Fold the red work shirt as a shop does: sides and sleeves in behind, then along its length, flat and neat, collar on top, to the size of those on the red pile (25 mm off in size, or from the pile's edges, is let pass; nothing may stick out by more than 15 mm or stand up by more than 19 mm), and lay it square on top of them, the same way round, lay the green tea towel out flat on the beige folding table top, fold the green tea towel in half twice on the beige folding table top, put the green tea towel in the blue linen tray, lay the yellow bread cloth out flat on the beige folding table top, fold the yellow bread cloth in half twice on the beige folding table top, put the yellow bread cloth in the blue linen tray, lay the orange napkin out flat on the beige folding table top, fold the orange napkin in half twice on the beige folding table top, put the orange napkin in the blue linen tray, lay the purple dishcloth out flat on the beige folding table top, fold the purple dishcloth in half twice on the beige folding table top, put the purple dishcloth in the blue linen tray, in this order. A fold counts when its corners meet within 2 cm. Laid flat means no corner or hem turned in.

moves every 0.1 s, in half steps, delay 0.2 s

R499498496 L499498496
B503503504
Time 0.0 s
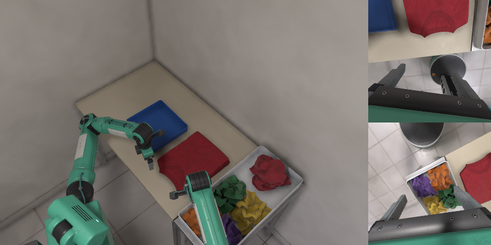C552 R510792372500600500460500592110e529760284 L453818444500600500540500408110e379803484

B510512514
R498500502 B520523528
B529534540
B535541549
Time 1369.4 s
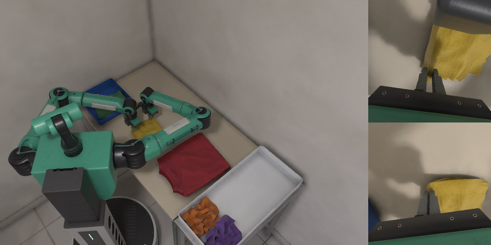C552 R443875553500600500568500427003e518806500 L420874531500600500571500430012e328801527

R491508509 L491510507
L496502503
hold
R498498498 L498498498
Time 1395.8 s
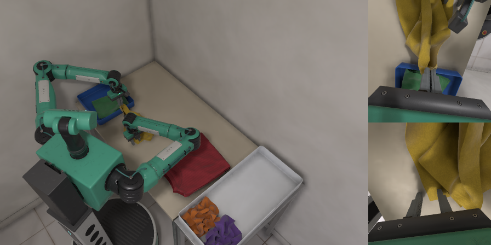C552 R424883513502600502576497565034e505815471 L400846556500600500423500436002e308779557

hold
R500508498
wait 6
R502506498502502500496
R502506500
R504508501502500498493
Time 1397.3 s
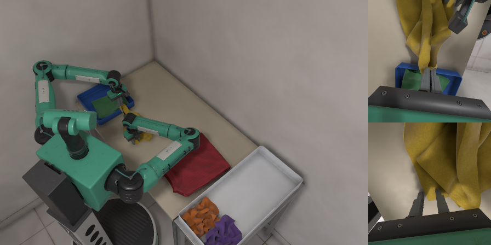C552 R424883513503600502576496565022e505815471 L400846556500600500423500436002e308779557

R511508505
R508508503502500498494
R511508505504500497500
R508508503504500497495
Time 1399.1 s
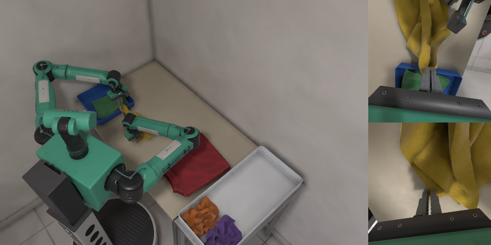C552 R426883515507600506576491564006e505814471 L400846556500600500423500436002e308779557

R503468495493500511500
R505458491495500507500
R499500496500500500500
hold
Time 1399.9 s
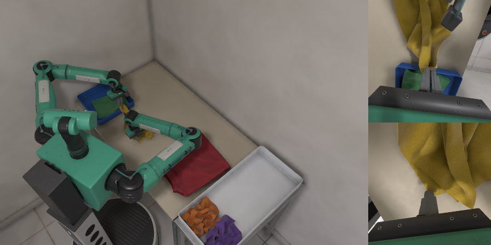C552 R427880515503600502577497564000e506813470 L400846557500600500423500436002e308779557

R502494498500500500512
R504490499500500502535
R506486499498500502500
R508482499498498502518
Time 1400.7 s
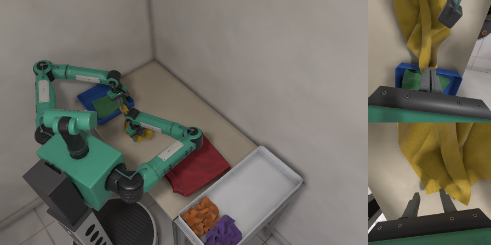C552 R428877515501600501576499565045e508811469 L400846557500600500423500436002e308779557

hold
hold
R500500498500496500500
R500502498500492500503
R500506498500486500500
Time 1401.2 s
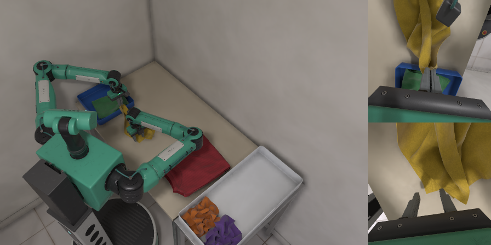C552 R429876515500600500576499565045e508811469 L400846557500600500423500436002e308779557

R499508496502482500493
R499510496502476500500
R499510496502472500500
R499512496502470500500
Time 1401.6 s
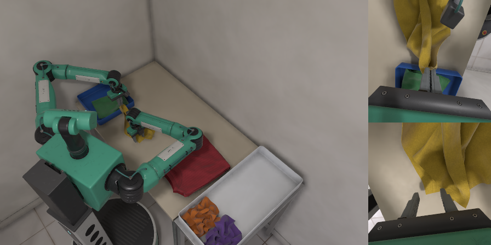C552 R428877515501600501570499571041e508811469 L400846557500600500423500436002e308779557

R499512496502470500497
R499512496502472498507
R499508496502478498500
R497506496500484500500
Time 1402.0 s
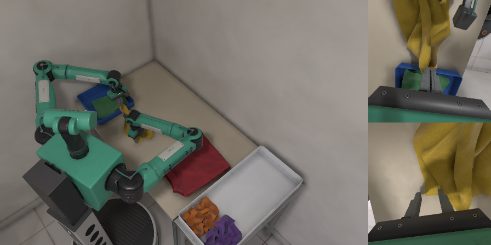C552 R428880515501600502554498584039e508812469 L400846557500600500423500436002e308779557

R500504498500490500500
hold
R500498498
hold
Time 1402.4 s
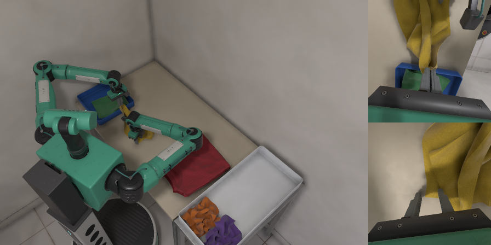C552 R428882515501600502542497591039e507812469 L400846557500600500423500436002e308779557

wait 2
R502504498
R502510498
R500514498
R500514498
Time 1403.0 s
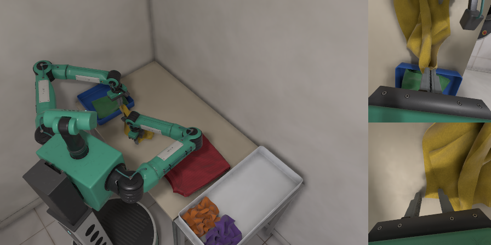C552 R428882515501600502542497591039e507812469 L400846557500600500423500436002e308779557

R500516498
hold
R502514498
hold
hold
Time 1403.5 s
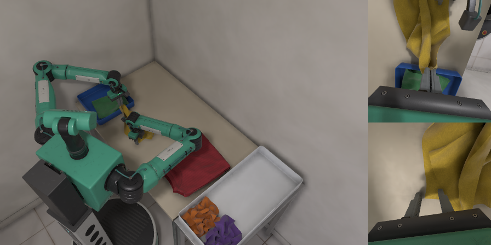C552 R428883515502600503542497590038e507813469 L400846556500600500423500436002e308779557

R501512496
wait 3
R500512498498498502500
hold
R502514498498498502496
R502514498
R504514501498500500495
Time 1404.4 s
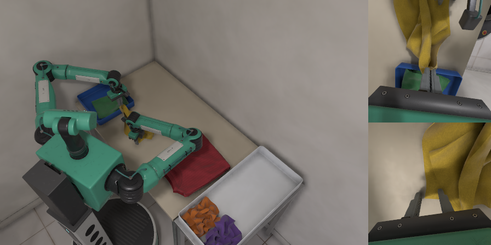C552 R428883515501600503542497591038e507813469 L400846556500600500423500436002e308779557

hold
R504512499498500500496
R504514501
R504514501498500500496
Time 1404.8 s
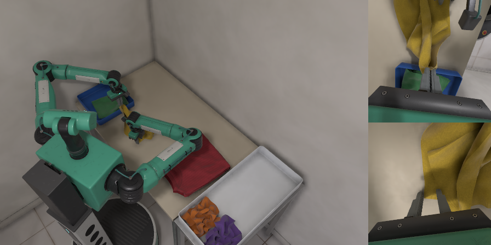C552 R428883516501600504542496591031e507813469 L400846556500600500423500436002e308779557

R505514503
R504512501498500500496
R504514501
R504514501498500500497
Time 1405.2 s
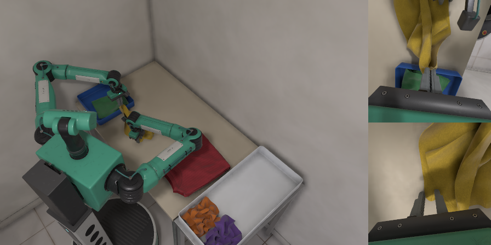C552 R429883517502600504541495591019e507813469 L400846556500600500423500436002e308779557

hold
R504512501500500500496
hold
R504514501500500500497
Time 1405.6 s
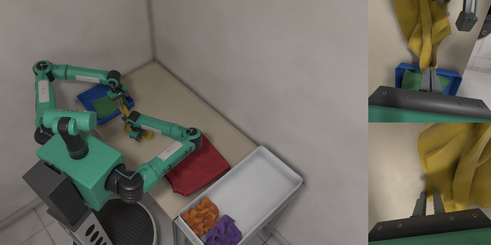C552 R429883518502600505541495591012e507813469 L400846556500600500423500436002e308779557

R504514501502502500500
R504512501504502497497
R504512501504500497500
R504514501
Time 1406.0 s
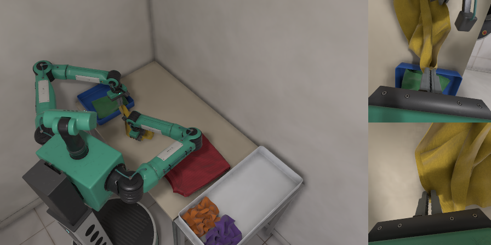C552 R429883518502600506541493591007e507812469 L400846556500600500423500436002e308779557

R504514499502500500500
hold
R504512499
hold
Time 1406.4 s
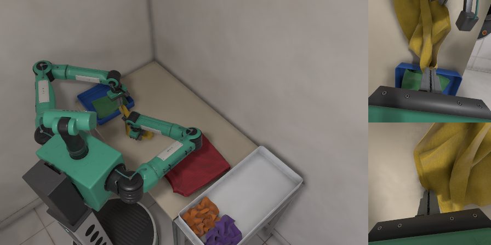C552 R429883519504600509541490591002e507812469 L400846556500600500423500436002e308779557

hold
R504508499498502500500
R504500499494504501500
R503486495490508503500
R501470492487512506500
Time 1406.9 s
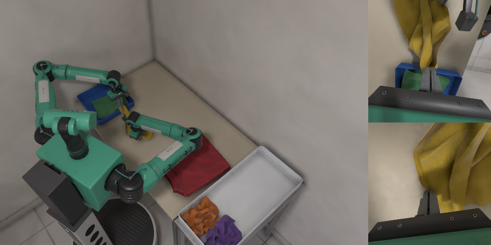C552 R430883519503600507542492590002e507812469 L400846557500600500423500436002e308779557

R500460488491518505500
R502458486496522503500
R504460481498524500500
R504464481500524500500
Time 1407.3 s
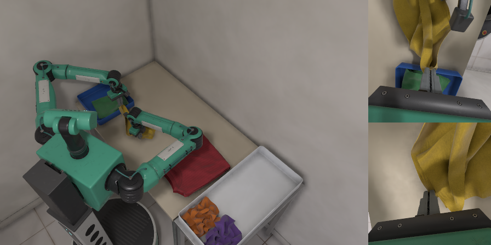C552 R430877518501600500551499586002e508811469 L400846557500600500423500436002e308779557

R502474486500518500500
R501482490500510500500
R499490494500506500500
hold
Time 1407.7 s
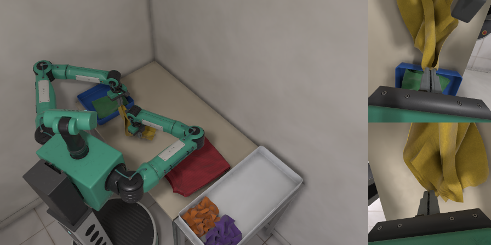C552 R430871515501600500563500578002e510808468 L400846557500600500423500436002e308779557

hold
hold
hold
hold
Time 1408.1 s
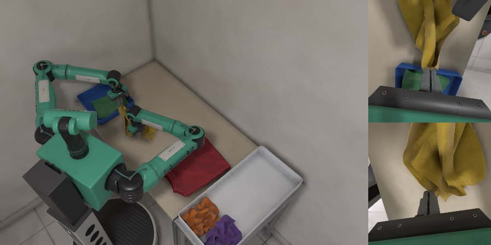C552 R430870514501600500565500576002e510807468 L400846557500600500423500436002e308779557

hold
hold
R503494494 L499496496
R505486489500502500500 L501494494
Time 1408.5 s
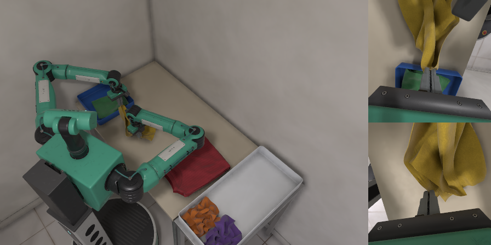C552 R430870514501600500564500576002e510807468 L400846557500600500423500436002e308779557

R508472483500506500500 L501488492
R511460474500510500500 L501484490
R516448468500512500500 L498478486
R515440464500512500500 L498476484
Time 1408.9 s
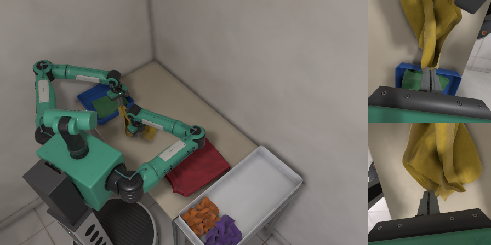C552 R431866512501600500567500575002e511806467 L400844556500600500423500436002e308779557

R515438464500512500500 L498472484
R515438462500512500500 L496470484
R515438464500510500500 L494466483
R513436464 L493462479
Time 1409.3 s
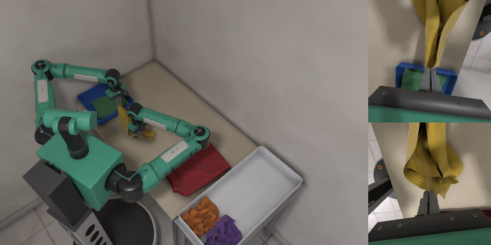C552 R434854505501600500573499568002e515800462 L400839553500600500424500436002e307777556

R513436464498502500500 L491458479
R514436466498502500500 L489458479
R512436468500504500500 L489456479
R510434466e509458479 L489456479
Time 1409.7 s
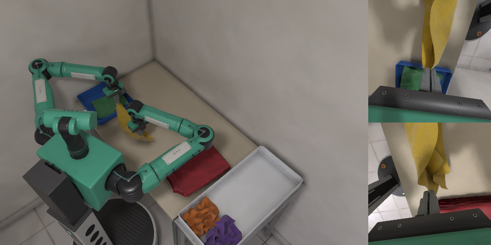C552 R438839497500600500576500566002e520791456 L398831549501600500424501436002e304774555

R508432469 L487454482
R506432471 L488452484e493478491
R505432475 L488452485
R505432477 L488452485
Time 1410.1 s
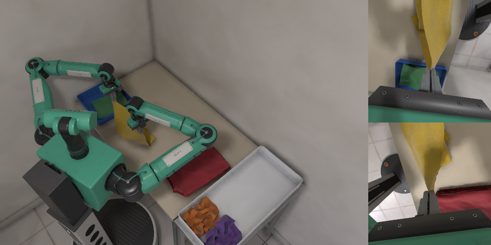C552 R439827492500600500576500565002e522784453 L395823546500600500423500436002e303771553

R503438479498502500500 L488458487
R501448480 L490464489
R500464486 L493474491
R499478492 L497482494
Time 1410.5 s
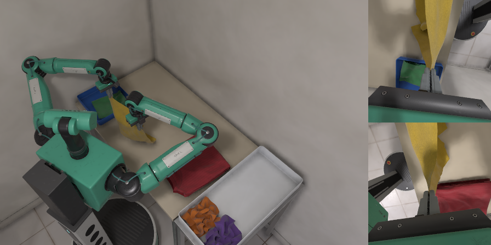C552 R440814488500600500577500564002e522776450 L393814544500600500423500436002e301767551

R499490496
L500496498
hold
L499498496
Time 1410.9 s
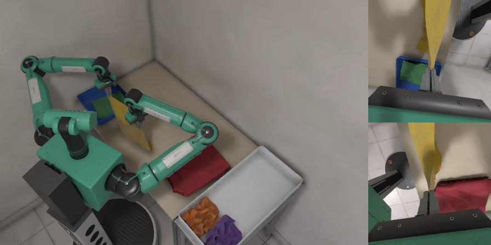C552 R440810486500600500577500564002e522773449 L392811543500600500423500436002e300766551

R499498496
R499492496e502492498 L499492496e502490500
R501478496e502478498 L500478498e502478500
R502462498e502464498 L500462498e502464502
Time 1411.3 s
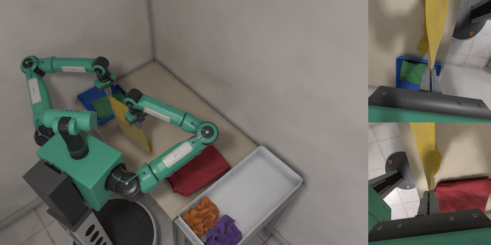C552 R440809486500600499577500564002e522773449 L392810543500600500423500436002e300765550

R500450498e500456500 L499450496e504456501
R500440498e498450500 L501440496e504450499
R499446496e500456500 L502446498e504454499
R499456496e500462500 L500454498e504460501
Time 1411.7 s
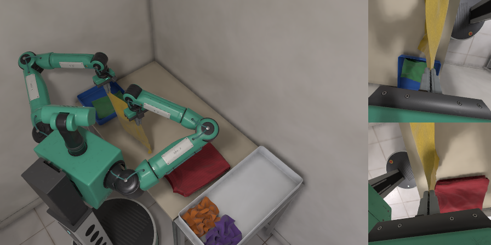C552 R440800486500600499577500564002e522763448 L392800543500600500423500436002e300756550

R500462498e502464500 L500460498e502462502
R500462498e502464500 L500462498e502462502
R500460498e502464500 L499460496e502460502
R501458496e502462500 L499458496e504460501
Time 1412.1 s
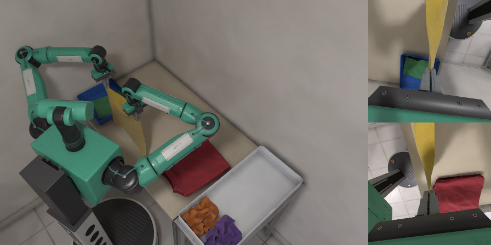C552 R440792486500600499577500564002e522757448 L392793543500600500423500436002e300750550

R501460496e502462500 L501460496e505460503
R499470496e502468502 L502470498e503464504
R500486498 L500484498
hold
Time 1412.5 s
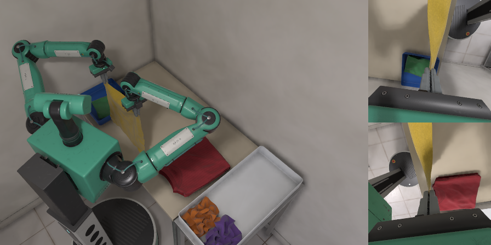C552 R440783486500600500577500564002e522747448 L392784543500600500423500436002e300739550

hold
hold
hold
hold
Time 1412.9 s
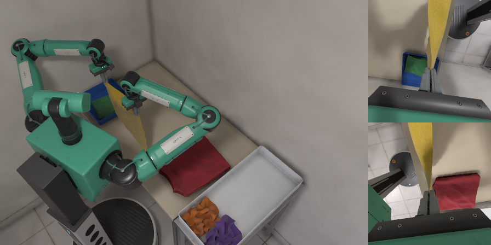C552 R440783487500600499577500564002e522746448 L392784543500600500423500436002e300739550

hold
hold
hold
hold
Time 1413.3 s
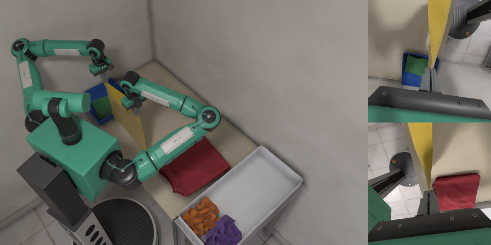C552 R440783486500600499577500564002e522746448 L392784543500600500423500436002e300739550

hold
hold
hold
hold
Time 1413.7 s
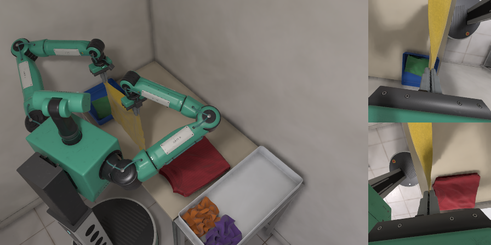C552 R440783486500600499577500564002e522746448 L392784543500600500423500436002e300739550

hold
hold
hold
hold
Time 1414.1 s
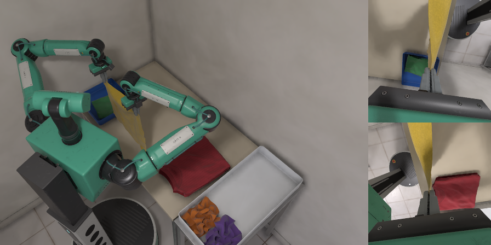C552 R440783486500600499577500564002e522746448 L392784543500600500423500436002e300739550

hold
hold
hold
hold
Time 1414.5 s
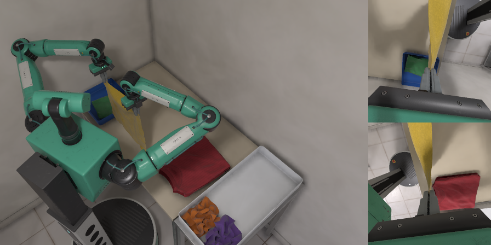C552 R440783486500600499577500564002e522746448 L392784543500600500423500436002e300739550

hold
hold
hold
R501498496 L500498498
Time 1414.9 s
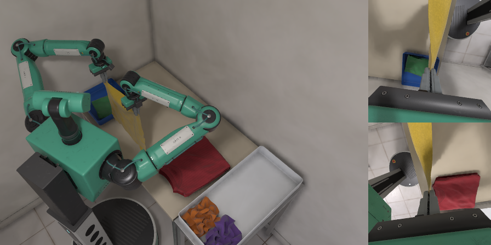C552 R440783486500600499577500564002e522746448 L392784543500600500423500436002e300739550

R501496494 L496496501
R503496492 L494496503
R505496489 L492496503
R505496489 L490496503
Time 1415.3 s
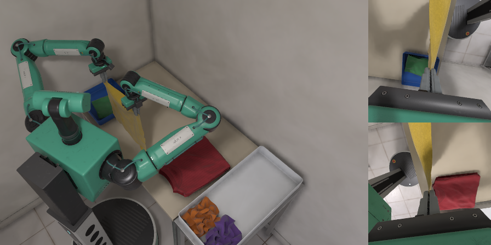C552 R440783486500600499577500564002e522746448 L391783544500600500423500436002e299739550

R505494489 L491494505
R505494489 L491494505
R500500498 L501500496
L505500493
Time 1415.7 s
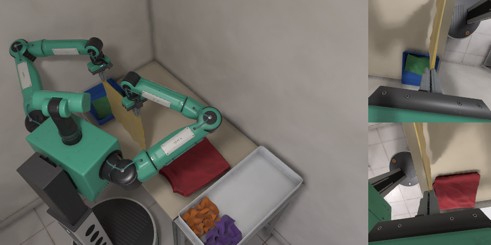C552 R441782485500600500577500564002e523746447 L390783545501600500423500436002e298740550

hold
hold
hold
hold
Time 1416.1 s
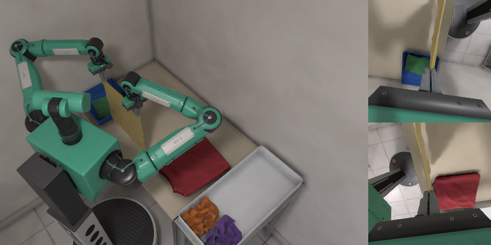C552 R441782485500600500577500564002e523746447 L390783545500600500423500436002e298740550

hold
hold
hold
hold
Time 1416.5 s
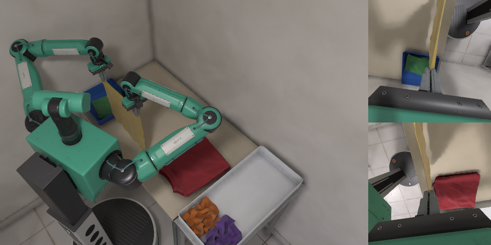C552 R441782485500600500577500564002e523746447 L390783545500600500423500436002e298740550

hold
hold
hold
hold
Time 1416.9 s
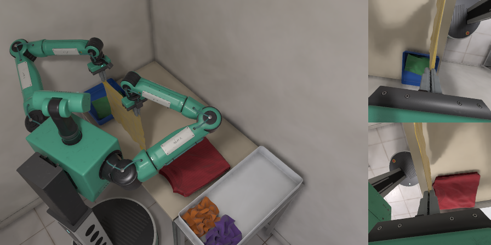C552 R441782485500600500577500564002e523746447 L390783545500600500423500436002e298740550

hold
hold
hold
hold
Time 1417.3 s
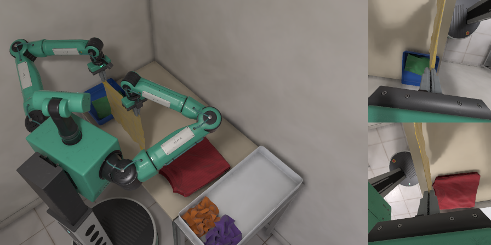C552 R441782485500600500577500564002e523746447 L390783545500600500423500436002e298740550

hold
R502506498 L502506500
R504516499 L504514499
R508532503 L508530503
R513544506 L515544506
R518554512502500500500 L522556511
